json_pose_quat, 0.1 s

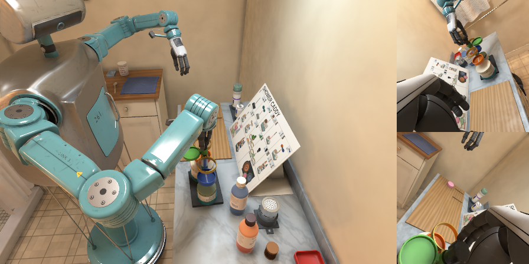R 482 -123 263, -1 -1 -100, 29 96 -1, 39, tips 15 20 124, 21 74 125, 4 74 125. L 402 299 321, 0 0 -100, -50 87 1, 37, tips 15 -21 125, 21 -73 126, 4 -73 126. Base. Camera 448 -691 787, 2 76 -65, 100 -5 -3
{"right": {"position": [0.482, -0.123, 0.263], "rotation": [0.006, -0.145, -0.989, 0.004], "gripper": 0.039, "thumb": [0.015, 0.020, 0.124], "index": [0.021, 0.074, 0.125], "middle": [0.004, 0.074, 0.125]}, "left": {"position": [0.402, 0.299, 0.321], "rotation": [0.001, 0.258, -0.966, -0.003], "gripper": 0.037, "thumb": [0.015, -0.021, 0.125], "index": [0.021, -0.073, 0.126], "middle": [0.004, -0.073, 0.126]}, "base": [0.000, 0.000, 0.000]}

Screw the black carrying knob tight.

{"right": {"position": [0.483, -0.121, 0.262], "rotation": [0.006, 0.106, -0.994, 0.001], "gripper": 0.035, "thumb": [0.015, 0.024, 0.124], "index": [0.021, 0.071, 0.125], "middle": [0.004, 0.071, 0.125]}, "left": {"thumb": [0.015, -0.020, 0.125]}}
